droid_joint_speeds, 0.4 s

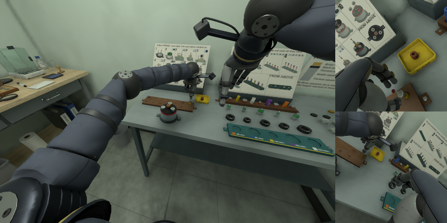R joints 119 18 -80 98 -97 96 -104, 494 6 270, 0 0 -100, 100 5 0, 96, tips 15 -12 123, 21 106 124, 4 106 125, -13 107 122, -28 104 102. L joints 101 17 -106 51 80 -60 49, 764 158 79, 0 0 -100, -99 -16 0, 26, tips 15 -26 124, 24 -67 125, 6 -67 125, -10 -40 66, -21 -39 60. Torso joints 606. Camera 128 36 450, 71 33 -62, 42 -91 0

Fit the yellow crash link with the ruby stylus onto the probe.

[0.01, 0.00, 0.00, 0.00, 0.01, 0.00, 0.00, 0.00, 0.000, 0.000, 0.000, 0.000, 0.000, 0.000, 0.000, 0.000, 0.000, 0.000, 0.000, 0.000, 0.000, 0.000, 0.000, -0.10, 0.01, -0.13, 0.06, -0.04, 0.16, 0.13, 0.72, 0.000, 0.000, 0.000, 0.000, 0.000, 0.000, 0.000, 0.000, 0.000, 0.000, 0.000, 0.000, -0.001, 0.000, -0.003, -0.003]
